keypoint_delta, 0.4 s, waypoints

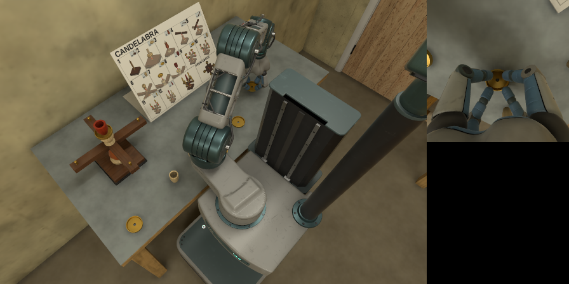R 176 894 831, 0 100 0, 76 0 64, 34, tips 0 -27 155, 26 0 156, 0 26 155, -27 0 155. Base. Camera 938, 1 86 52, 100 -1 0

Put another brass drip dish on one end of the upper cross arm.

R374432451514499507487499492t500504498i491500496m500492497r509500496 B500500500
